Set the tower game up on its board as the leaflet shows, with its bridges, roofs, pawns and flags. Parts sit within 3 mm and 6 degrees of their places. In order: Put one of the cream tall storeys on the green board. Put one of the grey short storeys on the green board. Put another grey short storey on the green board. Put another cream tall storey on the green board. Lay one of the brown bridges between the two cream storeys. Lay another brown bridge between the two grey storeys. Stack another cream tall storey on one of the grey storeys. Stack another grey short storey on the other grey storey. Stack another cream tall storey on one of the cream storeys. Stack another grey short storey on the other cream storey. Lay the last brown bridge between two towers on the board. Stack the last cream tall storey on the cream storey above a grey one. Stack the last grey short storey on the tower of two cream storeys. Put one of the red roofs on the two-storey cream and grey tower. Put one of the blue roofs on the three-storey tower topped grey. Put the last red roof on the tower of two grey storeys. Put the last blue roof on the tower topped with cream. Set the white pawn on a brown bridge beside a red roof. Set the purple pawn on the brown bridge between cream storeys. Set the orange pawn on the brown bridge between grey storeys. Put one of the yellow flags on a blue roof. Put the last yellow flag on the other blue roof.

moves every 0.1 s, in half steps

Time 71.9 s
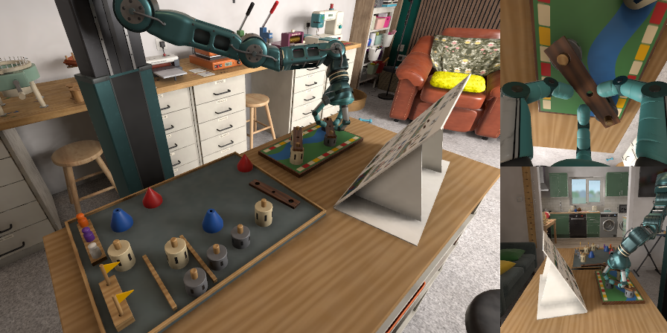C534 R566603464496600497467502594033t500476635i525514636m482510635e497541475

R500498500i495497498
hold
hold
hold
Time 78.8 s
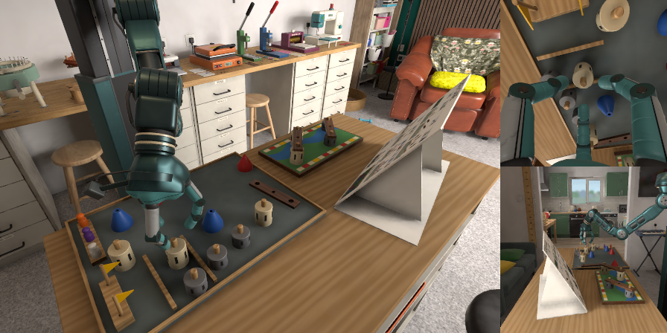C534 R459590335500600500507500600050t500467652i529516652m472516652e440568405

R502534500
R502550500500500498500
R500558500t500503500i498499500m502499500
R500548500t500505500i496498500m503498500
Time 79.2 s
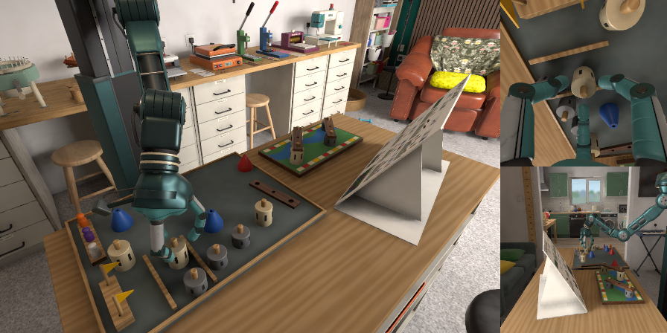C534 R459600335500600500507500600049t500467652i528516652m472516652e439571408

R500528500
R500512500t500505500i496498500m504498500
R500504500t500505500i496498500m503498500
Rt500505500i496498500m503498500
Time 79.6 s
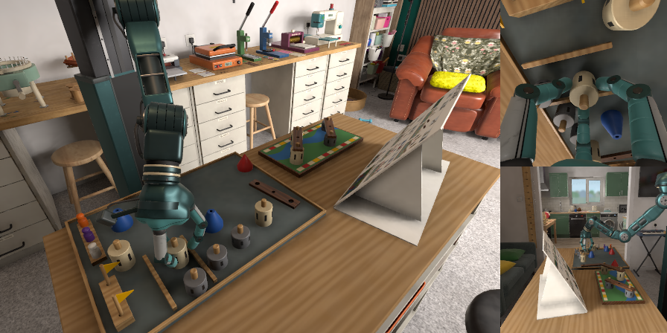C534 R459604335500600500507500600039t500473653i524514652m476514652e438572410

Rt500499500i501500500m503498500
Rt500501500i499499500m501500500
Rt500506498i494496498m505497498
R500498500t500510496i489493495m509495496
R500486500i489494496
R504470504t500508497
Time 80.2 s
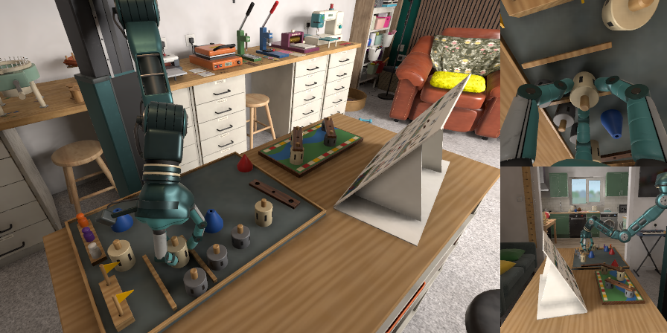C534 R459603335500600500507500600035t500475652i523513652m477513652e439572409

R519450519
R536436540498500500500
R559438565498498500500i490494496m509495497
R574448583498498498500t500509497i488493495m510494496
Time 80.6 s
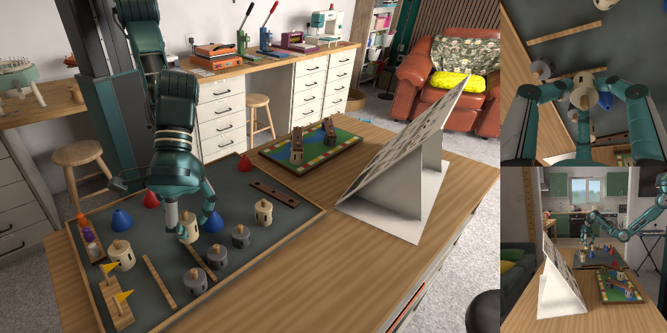C534 R466591343501600498506502600035t500475652i523513652m477513652e444571411

R583460594496496498500t500510496i487492494m512493495
R587468598496496496500t500511496i486492494
R587476598496496494500
R585480600496498494500
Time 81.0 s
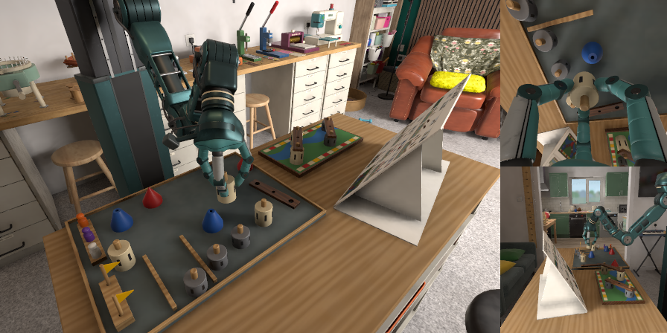C534 R484584363504600494504506600035t500476652i523513652m478513652e454574420

R585484600496498492500
R585486600496496492500
R583488598496496490500
R585490598498496490500t500509497i489493495m510494496
